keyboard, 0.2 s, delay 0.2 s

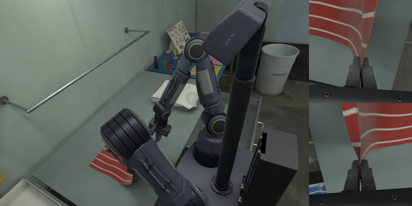R -65 796 704, -17 98 10, -86 -20 46, 3. L -176 795 495, -18 98 9, 87 20 -46, 2. Base. Camera 1772, -7 61 79, 99 11 0

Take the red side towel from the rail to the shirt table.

R> z3 L> s1 x2
